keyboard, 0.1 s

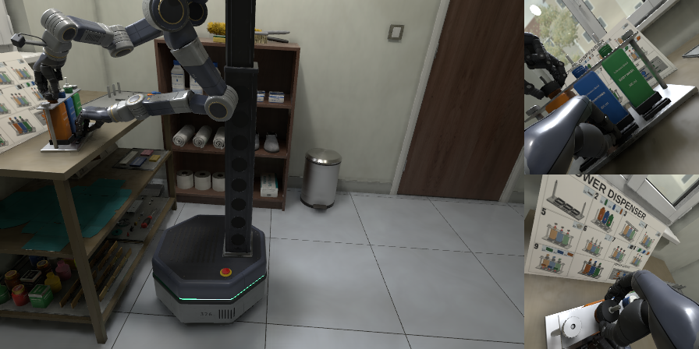R -668 263 1037, -1 100 0, -83 0 56, 31, tips 14 23 124, 24 68 125, 6 69 125, -10 42 56, -22 42 51. L -617 409 1102, -58 82 1, 82 58 1, 0, tips 12 -48 121, 21 -48 125, 4 -53 127, -12 -47 121, -28 -49 110. Base. Camera 1199, 2 45 89, 100 -5 0

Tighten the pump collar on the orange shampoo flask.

R> q11 z4 thumb 0 -1 0 index 0 2 0 middle 0 2 0
